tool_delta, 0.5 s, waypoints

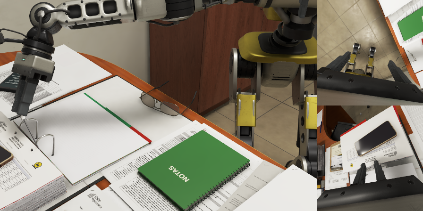R -306 466 659, -28 78 -56, -64 28 72, 24. L 372 282 762, 0 100 0, -100 0 7, 110. Camera 1337, 0 57 82, 100 0 0

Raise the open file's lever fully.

R503490497498500498499 L500500500
